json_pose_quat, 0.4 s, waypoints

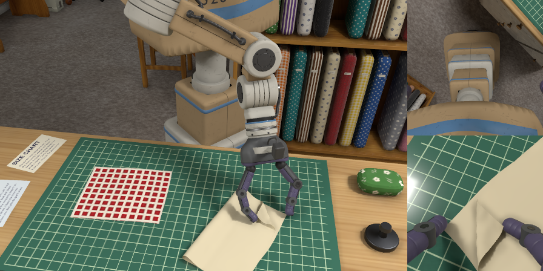R 563 -272 21, 53 -24 -81, -42 -91 0, 56, tips 0 -37 146, 0 36 147. L 282 -38 358, 0 0 -100, 0 -100 0, 126, tips 0 75 146, 0 -74 147. Camera 899 -666 598, -65 46 -61, 58 81 -1
{"right": {"position": [0.563, -0.272, 0.021], "rotation": [0.065, 0.930, -0.205, 0.300], "gripper": 0.056, "thumb": [0.000, -0.037, 0.146], "index": [0.000, 0.036, 0.147]}, "left": {"position": [0.282, -0.038, 0.358], "rotation": [0.001, -1.000, 0.001, 0.001], "gripper": 0.126, "thumb": [0.000, 0.075, 0.146], "index": [0.000, -0.074, 0.147]}}

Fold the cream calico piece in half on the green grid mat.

{"right": {"position": [0.570, -0.253, 0.033]}, "left": {"position": [0.281, -0.038, 0.358], "rotation": [0.000, -1.000, 0.001, 0.000]}}
